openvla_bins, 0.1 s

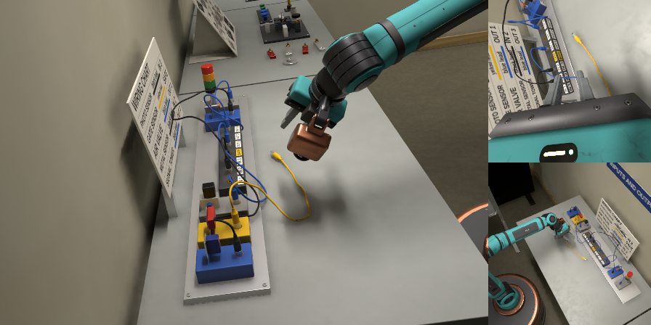R 105 -77 1066, -39 44 81, 88 45 17, 28. Camera 627, -14 -85 -50

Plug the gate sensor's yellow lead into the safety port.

127 128 134 131 126 115 64
